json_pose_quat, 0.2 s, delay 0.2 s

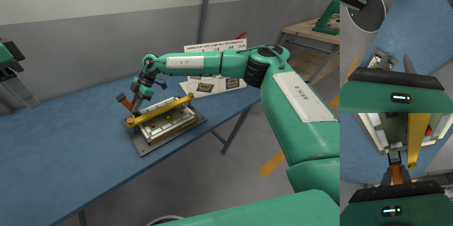R 603 71 982, -23 53 -81, -92 -39 1, 27. L 424 263 1202, 0 0 -100, 65 76 0, 41. Base. Head -10 45. Camera 136 -12 1396, 69 -12 -71, -17 -98 0
{"right": {"position": [0.603, 0.071, 0.982], "rotation": [0.165, -0.795, 0.525, 0.256], "gripper": 0.027}, "left": {"position": [0.424, 0.263, 1.202], "rotation": [0.001, 0.350, 0.937, 0.000], "gripper": 0.041}, "base": [0.000, 0.000, 0.000], "head": [-0.176, 0.786]}

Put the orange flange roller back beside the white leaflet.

{"right": {"position": [0.603, 0.065, 1.013], "rotation": [0.161, -0.798, 0.526, 0.245], "gripper": 0.000}, "left": {"rotation": [0.000, 0.349, 0.937, 0.000]}}
